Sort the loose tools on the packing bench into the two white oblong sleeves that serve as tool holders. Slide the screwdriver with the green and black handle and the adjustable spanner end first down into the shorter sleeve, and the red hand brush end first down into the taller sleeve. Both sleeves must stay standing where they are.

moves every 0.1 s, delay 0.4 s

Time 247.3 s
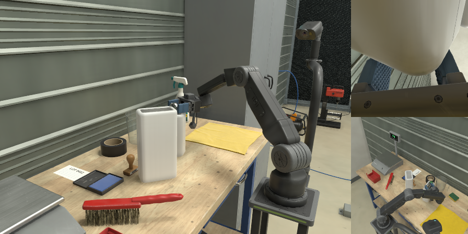C518 R493578534422497437563504422055

R502498502
R505493504
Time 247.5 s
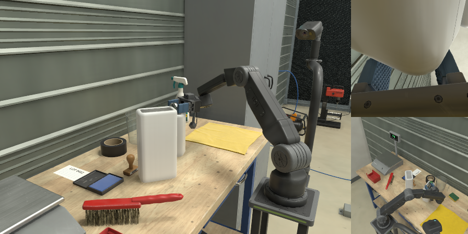C518 R493578534422497437563504422060

R510487508
R514481511
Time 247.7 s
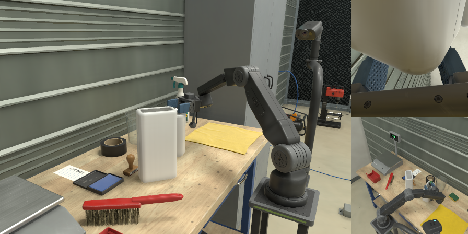C518 R493578534422497437563504422065

R515479512
R513482510
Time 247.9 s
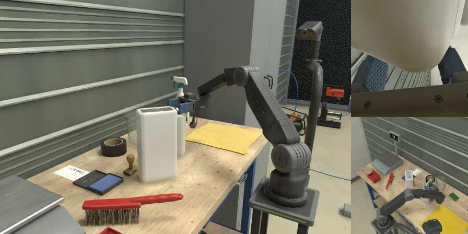C518 R493577534422497437563504422065

R508489506
hold
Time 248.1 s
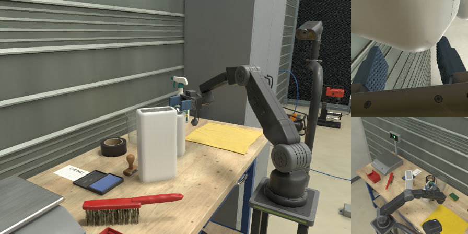C518 R496574536422497437563504422065

hold
R500500500
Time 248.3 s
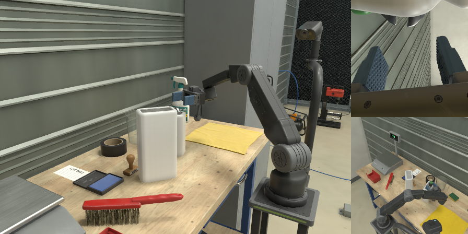C518 R499570538422497437563504422065

hold
R500499499501500500491
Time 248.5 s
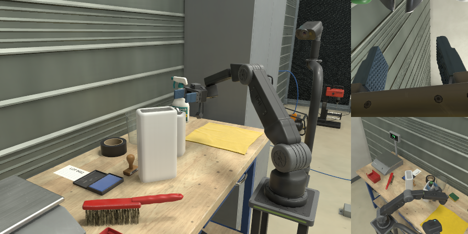C518 R500568539422497437563504422065

R497493491502500496500
R494487480503501490500
R491482465505502482500
R489481453506502476500
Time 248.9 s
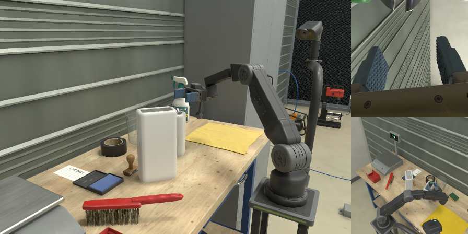C518 R500568539422497437563504422065

R488482443507502473500
R489484439508502473500
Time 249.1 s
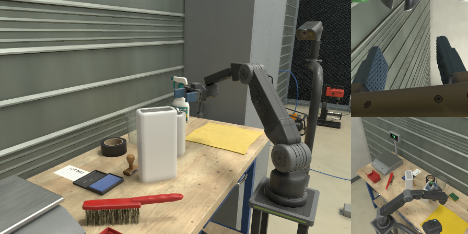C518 R500567538422500437563503422065

R491485436508502475500
R493485435508502477500
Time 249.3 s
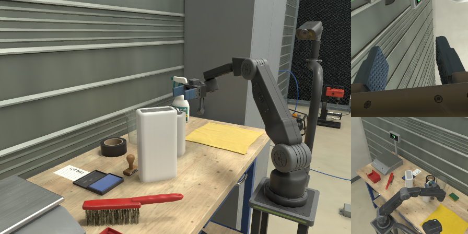C518 R498563532422511438562498421059

R495487434508502478500
R498490434508503479500
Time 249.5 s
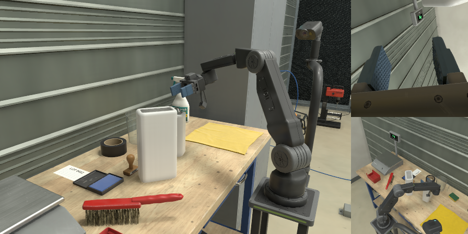C518 R496560520425528440560490420056

R501495433508504479500
R504502433509505479500
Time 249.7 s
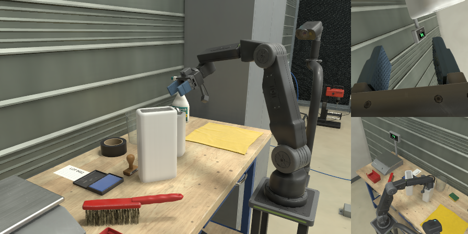C518 R493556506431545444556484419056

R504513435510506478500
R503524438510507478500
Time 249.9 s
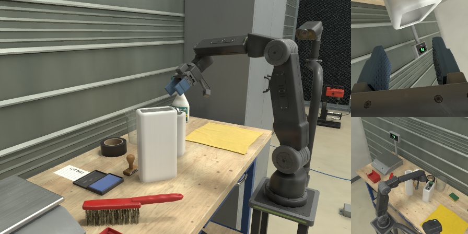C518 R492554493438559448552480417056

R501535443511507479500
R501542448511507480500
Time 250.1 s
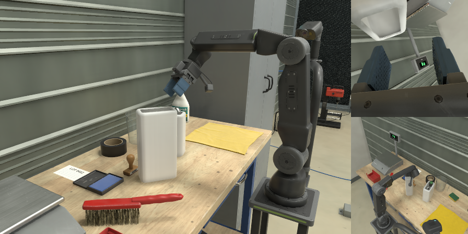C518 R492552479447571453546478414056

R501548452512507480500
R501551454512507481500
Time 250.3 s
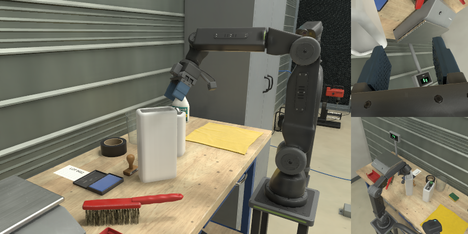C518 R493555465457582461539478411056

R503554457511507483500
R505555462511507485500
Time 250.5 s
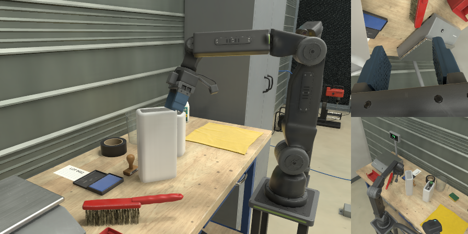C518 R493559455466588468533479408056

R506553469510506488500
R506547477507505491500
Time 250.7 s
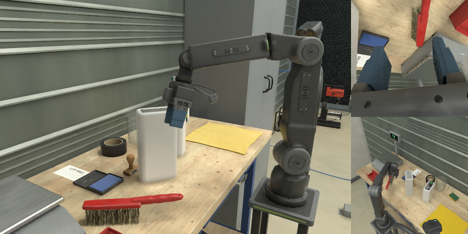C518 R494571442481596480523484404056

R505536487504504494500
R503524494
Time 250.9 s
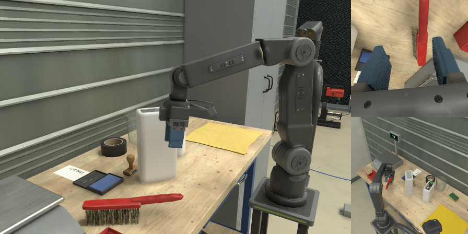C518 R494583433493599489517490402056

R501512498
R500504499
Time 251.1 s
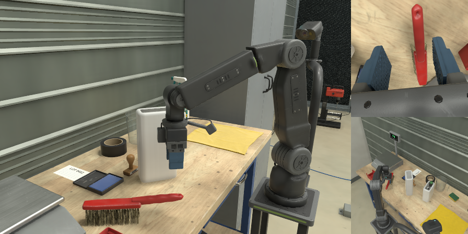C518 R495594426502600497512497401056

hold
hold
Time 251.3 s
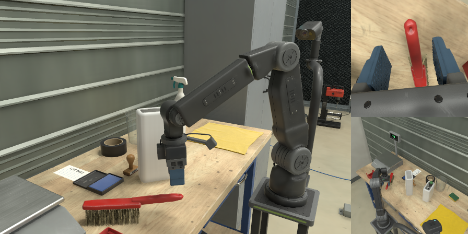C518 R496602423506600500509500400056

R500509500
R501519500
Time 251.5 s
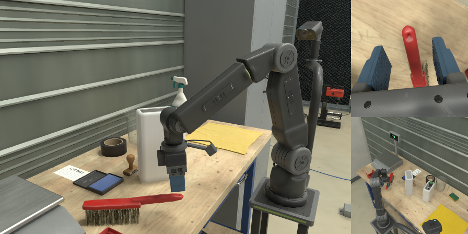C518 R497605423507600501508500400056

R501527501
R501528501500500500479
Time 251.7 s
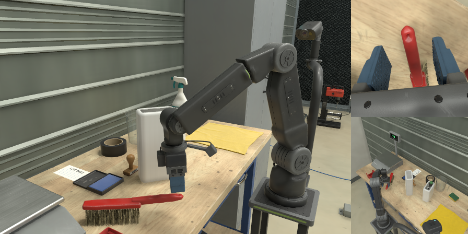C518 R497606423507600500508500400056

R501524501
R501518500
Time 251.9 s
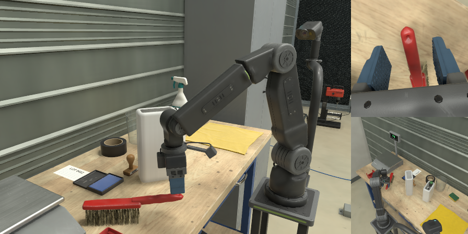C518 R497608422507600500508500400056

R501510500
R501504500
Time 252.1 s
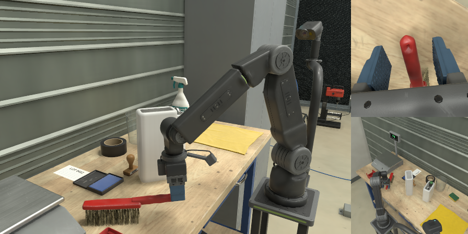C518 R497614423507600500508500400056

hold
hold
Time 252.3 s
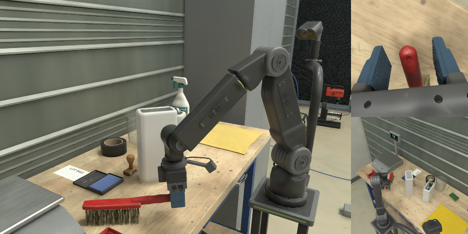C518 R497618423507600500508500400056

hold
hold
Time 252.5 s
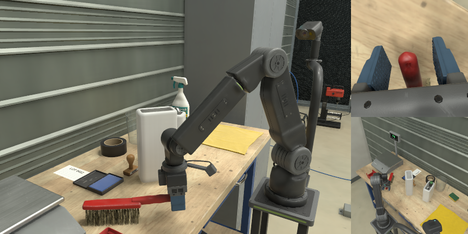C518 R497620423507600500508500400056

hold
R499500500500500500465
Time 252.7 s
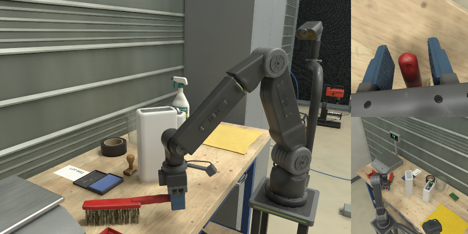C518 R497620423507600500508500400042

hold
R500500500
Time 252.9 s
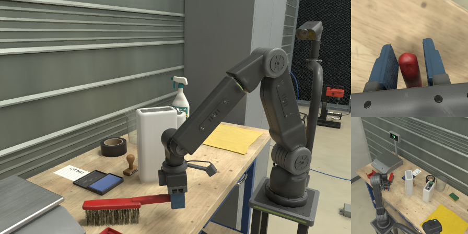C518 R497620423507600500508500400035

hold
hold
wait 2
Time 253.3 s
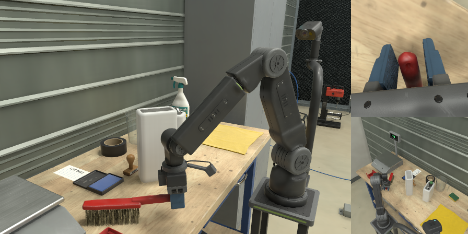C518 R497620423507600500508500400035

hold
R500495500500501500500
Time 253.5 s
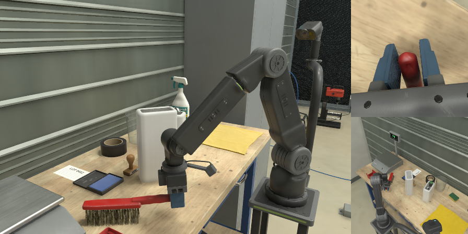C518 R497620423507600500508500400023

R499486500
R496472501497505501500
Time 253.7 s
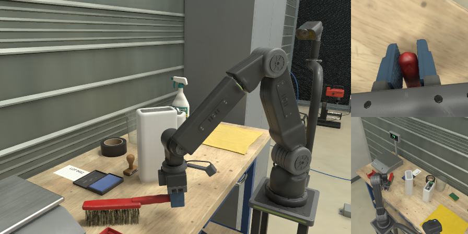C518 R497620423507600500508500400022

R494459503493510502500
R492451505489515503500
R490449506485518503500
